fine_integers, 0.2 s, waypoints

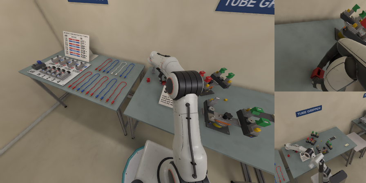R 719 190 32, 0 0 -100, 40 -92 0, 13, tips 21 41 176, 22 89 178, 9 62 105, -14 57 94, -30 56 84. Base. Camera 14 187 643, 61 24 -76, 38 -93 0
71859,18993,3239,-30752,-6401,-2,1331,2132,4090,17618,2165,8907,17840,904,6195,10490,-1377,5745,9356,-3020,5577,8439,0,0,0

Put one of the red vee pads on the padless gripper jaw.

71755,18956,3140,-30750,-6400,0,0,2232,5590,17218,2365,7507,17340,902,6087,10041,-1378,5744,9002,-2920,5577,8039,-4,-39,4
